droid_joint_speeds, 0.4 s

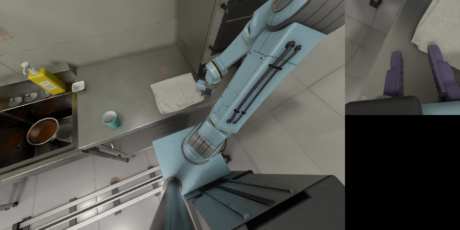R joints 65 21 37 142 -47 33 -133, 303 -179 45, -7 -5 -100, 76 65 -8, 29. Torso joints 491. Camera -2 163 607, 42 -16 -90, -36 -93 0

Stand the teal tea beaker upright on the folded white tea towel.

[0.11, -0.08, 0.17, -0.18, 0.20, 0.27, -0.31, 0.53, 0.000]
